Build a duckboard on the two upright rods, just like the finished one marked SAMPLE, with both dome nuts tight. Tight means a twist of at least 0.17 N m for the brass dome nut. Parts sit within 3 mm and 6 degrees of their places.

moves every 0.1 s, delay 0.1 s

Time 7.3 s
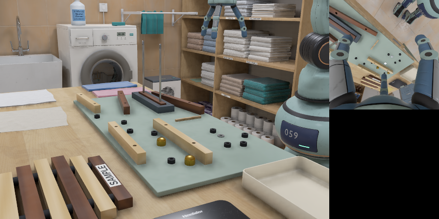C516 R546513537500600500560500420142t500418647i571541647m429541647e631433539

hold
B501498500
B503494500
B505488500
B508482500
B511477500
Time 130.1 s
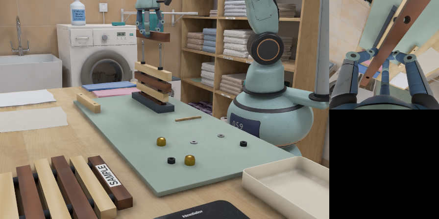C516 R485517572506600503411507455015t500477647i507509642m493509642e566437564

R500500500t500521491i491488493m509488493
Rt500521490
hold
Rt500520491i492488493m508488493
Rt500519492i493489494m506489494
Rt500518492i494489495m505489495
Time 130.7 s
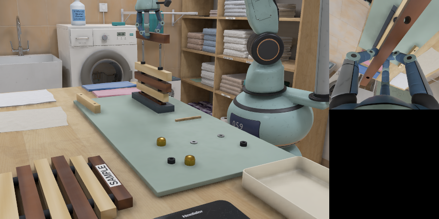C516 R485517572506600503411507455015t500477647i507509642m493509642e566437564

Rt500517492i496490495m504490495
R500500500i496490496m504490496
R500501500499500500500t500517493i497490496m503490496
R500505500
R500508500
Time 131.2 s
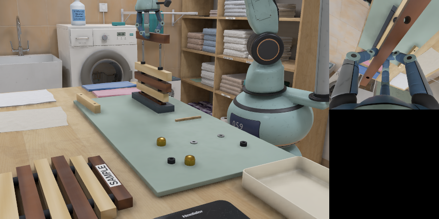C516 R485518572506600502411506455015t500477647i507509642m493509642e566437564

R500508500
R500506500t500516493i498490497m502490497
Rm501490497
Ri499491497
Rt500515494i497493497m503493497
R500500500
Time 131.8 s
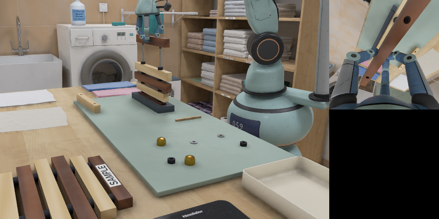C516 R485521572506600502411506455015t500476647i507509642m493509642e565438564

R500502500
R500509501
R500518501
R500527500i497493497
R500530500
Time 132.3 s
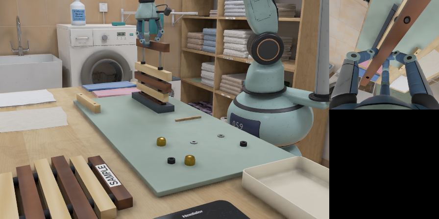C516 R485527572506600502411506455015t500476647i507509642m493509642e564438564

R500527500m502493497
R500522499
R500515499
R500509500t500511496i498495498m502495498
R500504500t500504499i499498500m501498500
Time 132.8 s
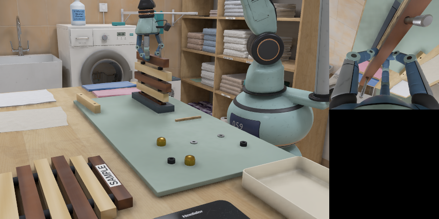C516 R485539572506600502411507455015t500477647i507509642m493509642e560440564

Rt500499500i501500500m499500500
Rt500497500i503501500m497501500
Rt500495499i505502500m495502500
Rt500493499i514505503m486505503
Rt500497499i514504503m486504503
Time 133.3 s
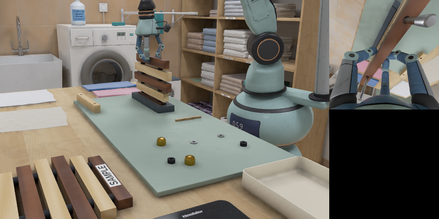C516 R485539572506600502411506455024t500472647i511511643m489511642e559440564

Ri511503503m489503503
Rt500502500i506501502m494501502
Ri504501501
Rm498500501
hold
hold
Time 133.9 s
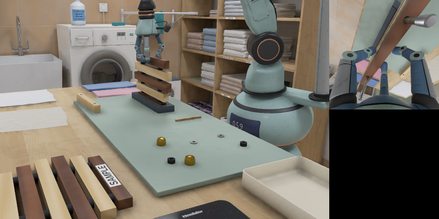C516 R485539572506600502411506455042t500471647i525515646m475514647e559440564

R500485500
R500467500
R501451501
R502445499t500505500i496497500m505497500
R508452488
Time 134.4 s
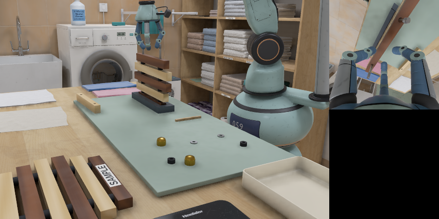C516 R485523572506600502411506455042t500471647i525515646m475514647e564438564

R516467474t500505500
R526485460t500504499i496498499m505497498
R534499450499499500500t500509497i489494496m511494495
R536509446t500499500i499499500m499500500
R536515447499499500500t500497501i502501501
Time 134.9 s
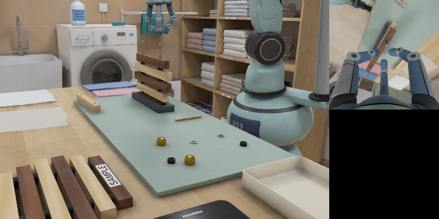C516 R498513553505600502411505455021t500481645i516510645m485508644e578435562

R533519448499499501500
R532522448
R533525447
R532527448498499500500
R532529448498499501500
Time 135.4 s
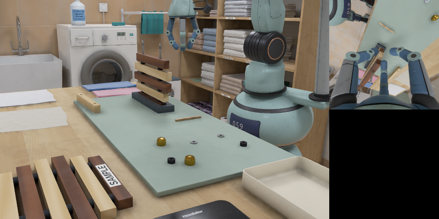C516 R516524524504600502411504454031t500477647i520512646m480511646e585434563

R533529449
R533529450498499500500
R533530449498499501500
R532532450
R532534451499499500500
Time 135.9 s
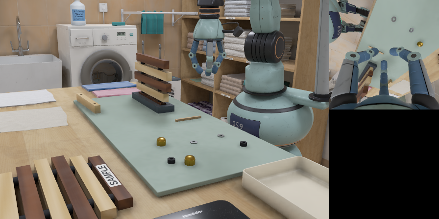C516 R533540497501600502412502452031t500476647i520512646m480511646e580435558

R530535451499499500500
R529534451
R528535453498499500500
R526536459
R520534470
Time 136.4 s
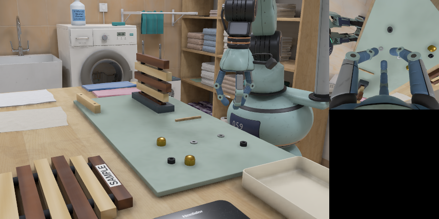C516 R549558472500600501413501451031t500476647i520512646m480511646e573441538

R513530482
R506524492
R502517497499500500500
R500508499
R500502500
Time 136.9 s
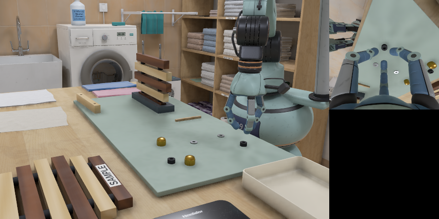C516 R554571465500600501413501451031t500476647i520512646m480511646e571447525

hold
hold
hold
R500511500
R499521500
R499523500
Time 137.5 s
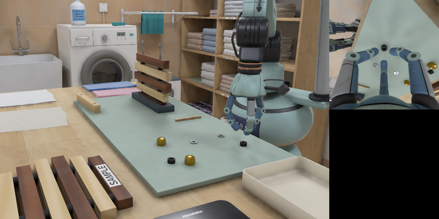C516 R554572465500600500413500451031t500476647i520512646m480511646e571448524

R499518499
R500513500
R500508501
R500504500
R500503500
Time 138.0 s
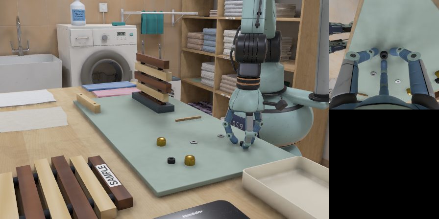C516 R554581465500600500413500451031t500476646i520512646m480511646e569452519

Rt500505500i497498500m504499500
hold
Ri497498500m504498500
Rt500505500i496498500m503498500
Rt500505500m503498500
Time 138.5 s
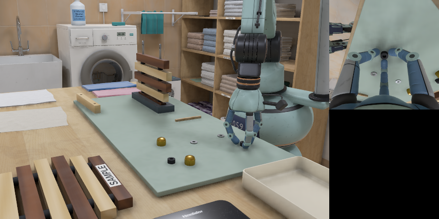C516 R554581465501600500413501451024t500480647i517510646m483510646e569452519

Rt500505500i496498500m503498500
Rt500505500i496498500m503498500
R499501500t500505500i496498500m504498500
R498493501t500501500i500499500m500499500
R497482503t500503498i496497498m504497498
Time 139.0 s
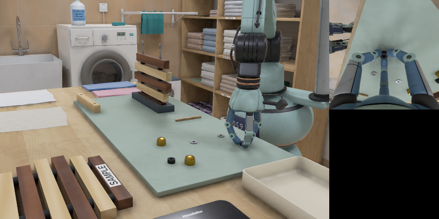C516 R554581465501600500413501451015t500485647i513508647m486508647e569452519

R491470513t500506496i492495495m508495495
R484462524t500507496i491495495m509495495
R478459534
R474460540
R471462543
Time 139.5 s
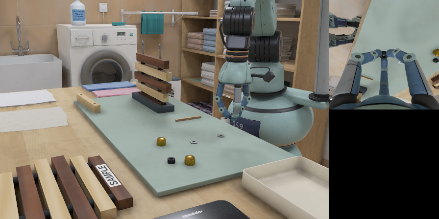C516 R546563476500600499413500451014t500485646i512507646m487508646e571443534

R470464544
R469466545
R470468546
R470468547
R469468547
